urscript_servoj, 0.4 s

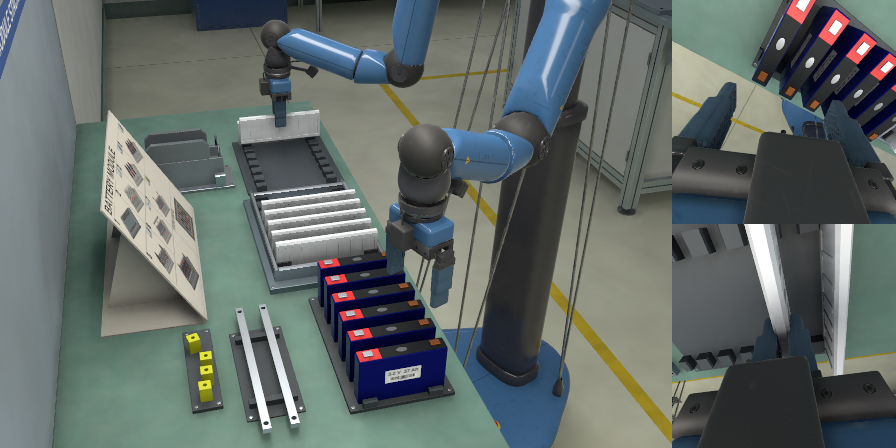R joints 51 1 104 0 -105 -31, 306 -499 82, 0 0 -100, -35 -94 0, 14. L joints 16 29 85 0 -115 -16, 574 359 198, 0 0 -100, 0 -100 0, 94. Torso joints 832. Base. Camera 1218 1067 895, -48 -70 -53, -82 57 0
servoj([0.8930, 0.0221, 1.8077, -0.0052, -1.8294, -0.5384]) # right
rq_move(217) # right
servoj([0.2831, 0.5114, 1.4873, -0.0004, -1.9989, -0.2832]) # left
rq_move(0) # left
set_torso([0.832])
set_base([0.000, 0.000, 0.0000])

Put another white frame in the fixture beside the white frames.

servoj([0.6497, -0.0685, 1.9375, -0.0018, -1.8721, -0.2940]) # right
rq_move(237) # right
servoj([0.2826, 0.5106, 1.4892, -0.0004, -1.9997, -0.2828]) # left
set_base([0.000, 0.000, 0.0001])
